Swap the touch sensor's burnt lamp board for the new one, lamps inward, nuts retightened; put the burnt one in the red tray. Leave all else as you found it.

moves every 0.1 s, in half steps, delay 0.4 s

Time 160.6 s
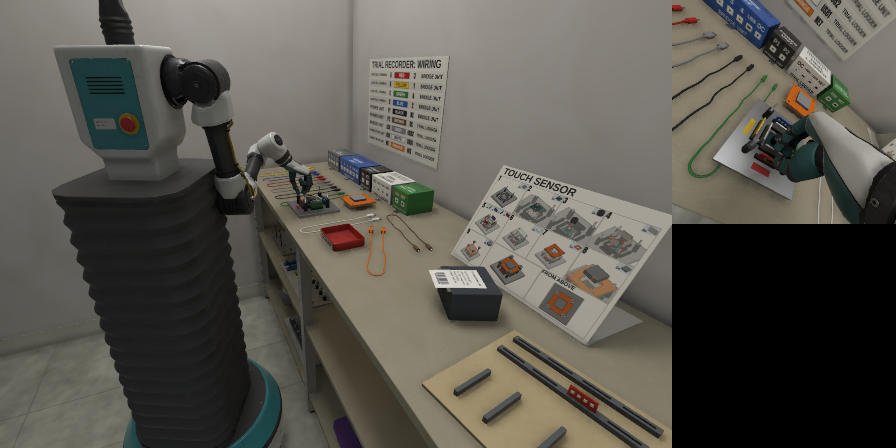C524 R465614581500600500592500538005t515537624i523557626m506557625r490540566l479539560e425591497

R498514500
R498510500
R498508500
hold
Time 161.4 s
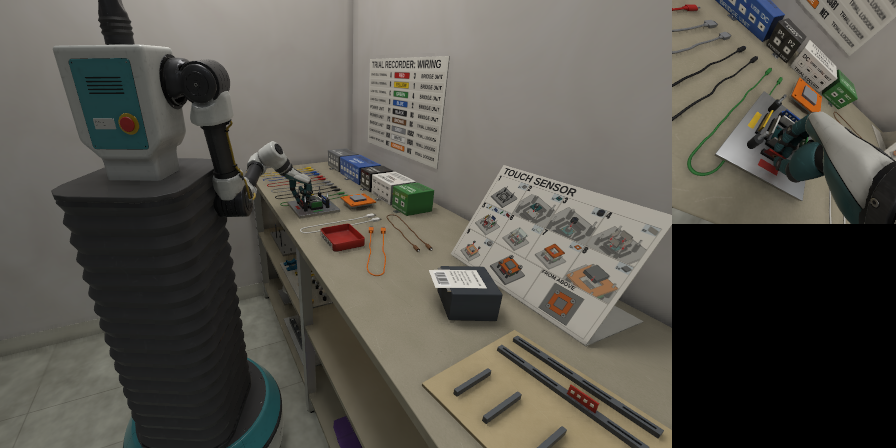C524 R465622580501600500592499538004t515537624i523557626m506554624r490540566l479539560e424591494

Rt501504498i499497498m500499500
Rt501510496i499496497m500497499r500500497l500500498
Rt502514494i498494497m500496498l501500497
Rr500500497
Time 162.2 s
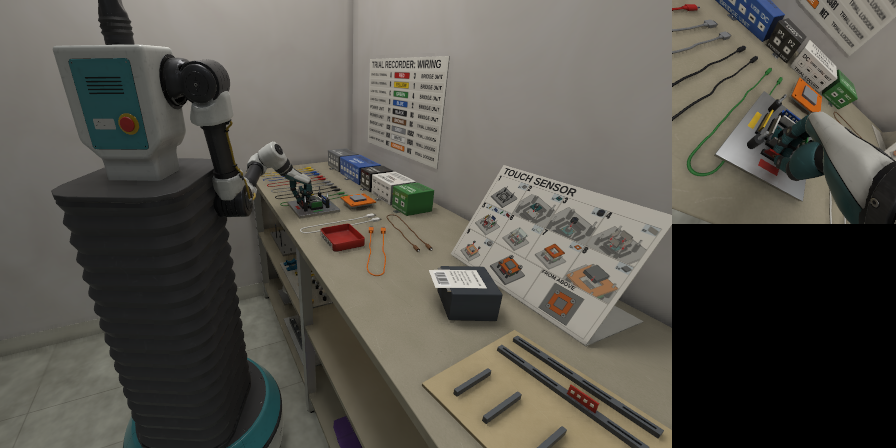C524 R465622581501600500592499538000t515539624i524553625m506553623r490540564l479539558e424591494

hold
R496502499r500501498l500501498
R496498499
R498492500
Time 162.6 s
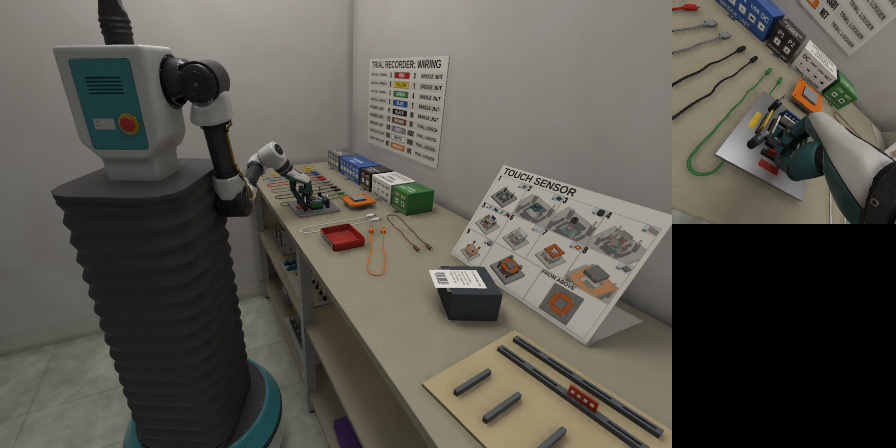C524 R465622580501600500592499538000t515540624i523553625m506553623r490540560l479540555e424591494

R498484500r500501499l500501499
R498474500
R496468499
R496462499m500495498r499501499
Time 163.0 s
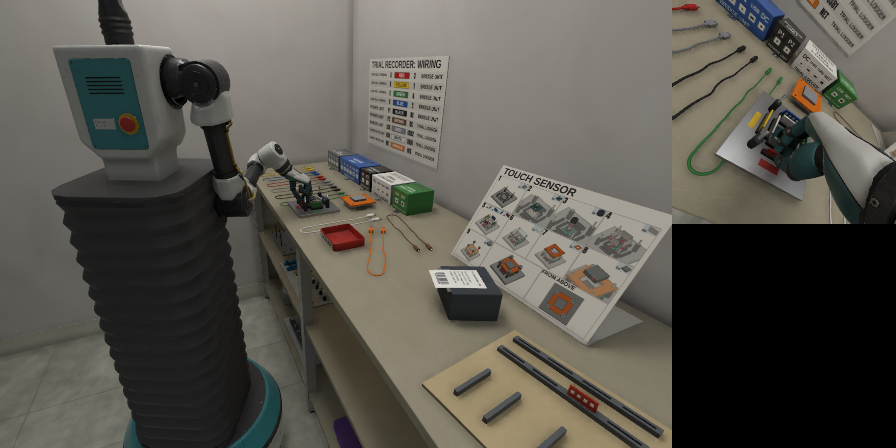C524 R465622580501600500592499538000t515540624i524553625m506553624r490541558l478541552e424591494

R498462500
R500468500
hold
R498494500
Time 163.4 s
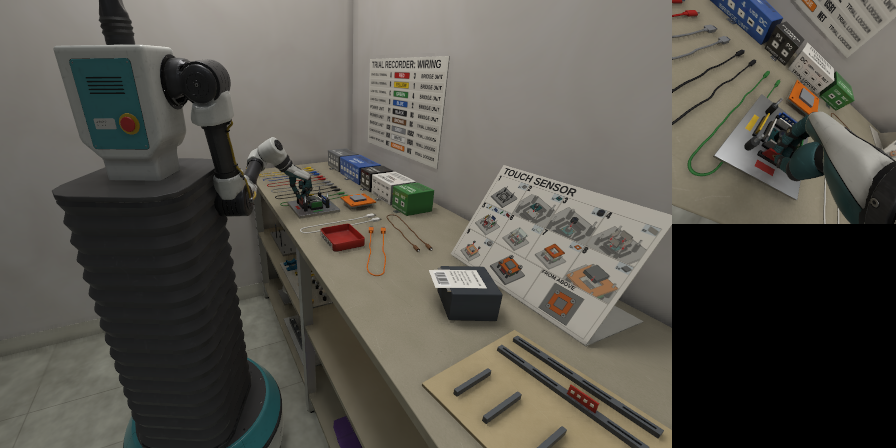C524 R465618580500600500592500538000t515540624i523553625m506554624r490541557l478542552e424591495

hold
hold
R504472488501508496500
R512452471503516490500
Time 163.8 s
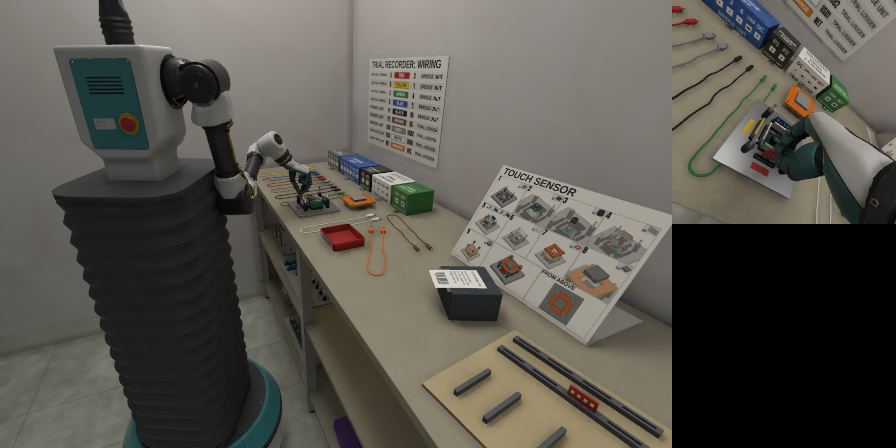C524 R465613580500600500592500538000t515540624i523553625m507554624r490542556l478542551e425591497

R530448442506524483500
R547464412505528478500
R557480393503530478500
R560492389503530480500
R562498389503528480500m499494497r500501499l500500499
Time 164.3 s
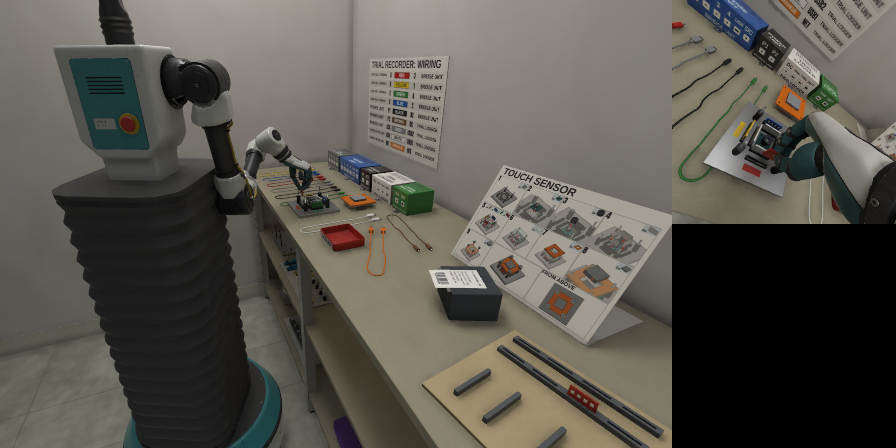C524 R467608577504600502595496532000t515540624i523553625m507554624r490542556l478542551e425591497

R561498391501524480500
R561498391498522482500
R561498391498522484500
R561498393500520486500
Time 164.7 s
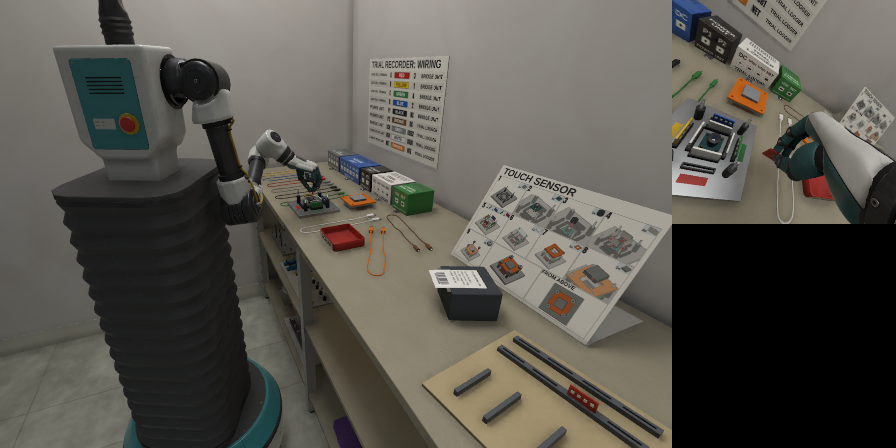C524 R479604556519598502598481512000t515540624i523553625m507554624r490542556l478542551e433591481

R559500395500516488500
R559512397497514490500
R556530405497512492500
R540546433
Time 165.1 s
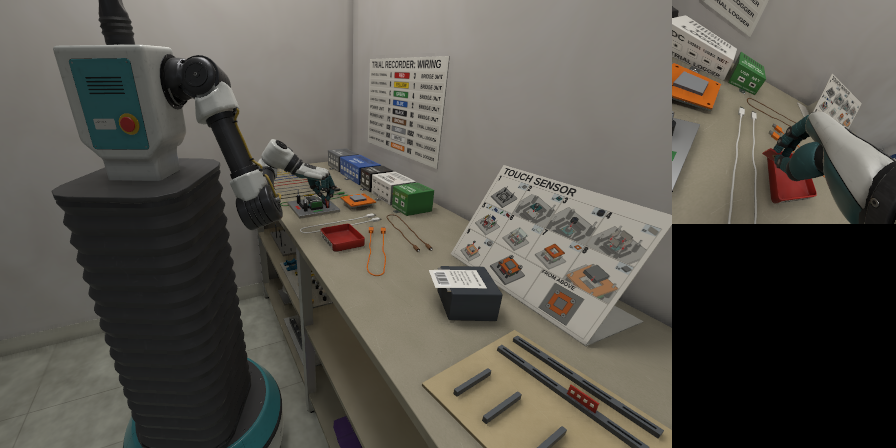C524 R493604534530595499595470497000t515540624i523553625m506553624r490543556l478542551e451583459

R519552462498504498500
R504534486
R498514498
hold
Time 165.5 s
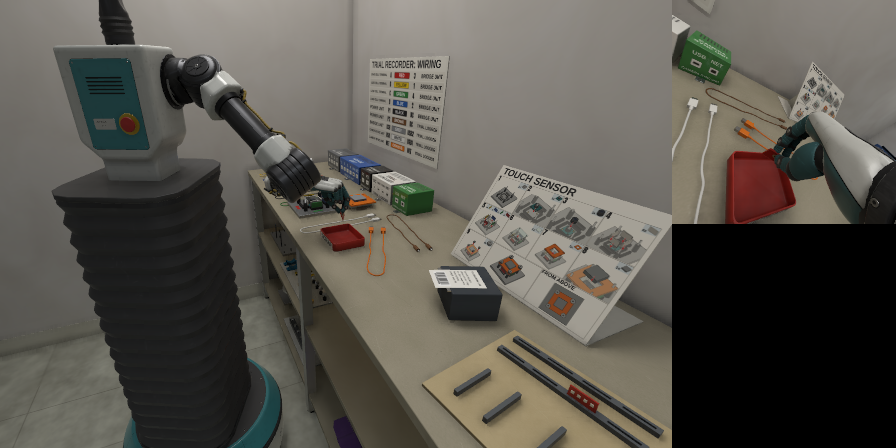C524 R506610513536593496592463489000t515540624i523553625m506553624r490543556l478542551e478554442

hold
hold
hold
hold
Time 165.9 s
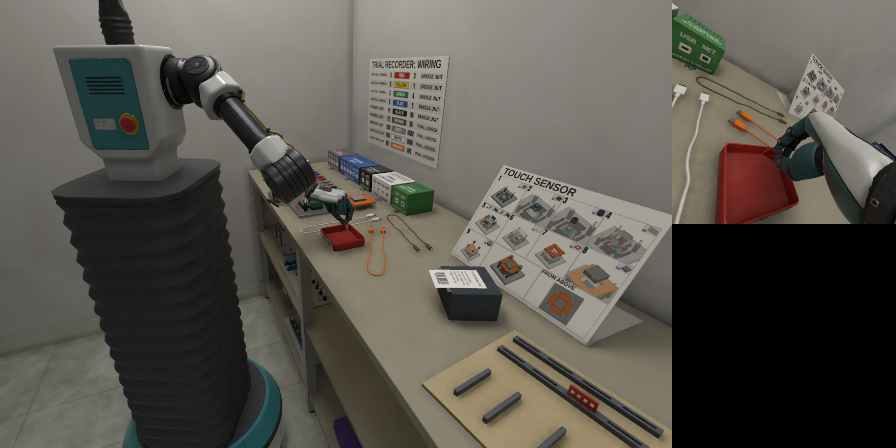C524 R507615511537593495592463488000t515540624i523553625m506553624r490543556l478542551e474557440

R497496506
Rt502512496i499495498m499493496
hold
hold
R496516499
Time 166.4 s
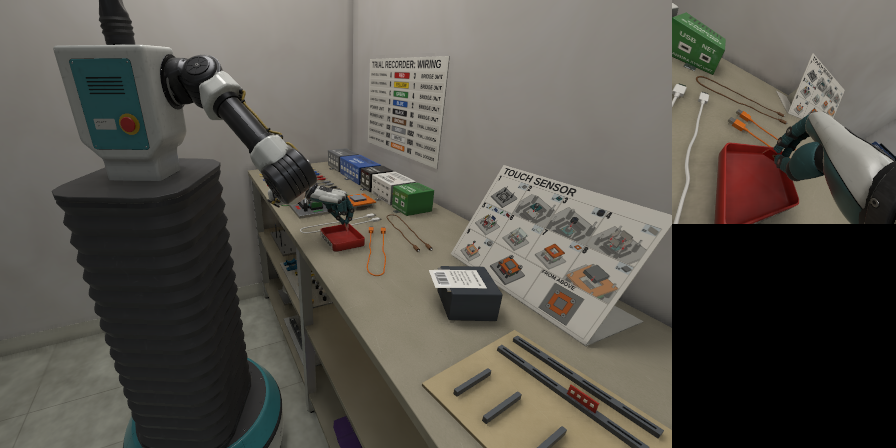C524 R507615511537593495592463488000t515540624i523553625m506553624r490543556l478542551e474557440

R494534497
R494546497
R496544501
R497534504
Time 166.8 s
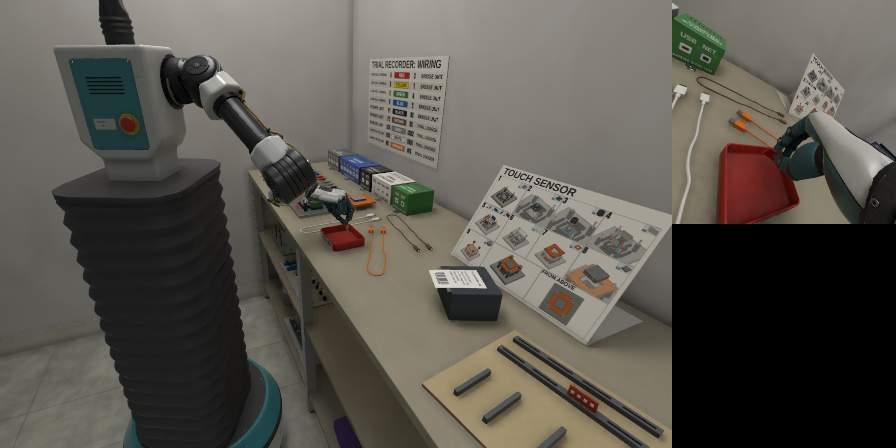C524 R507615511537593495592463488000t515540624i524554625m505553623r490543556l478542551e474557440

R497520504
R494510503
R490506503t501509497i499496499m500496498
Rt500503499i500499500m500499500
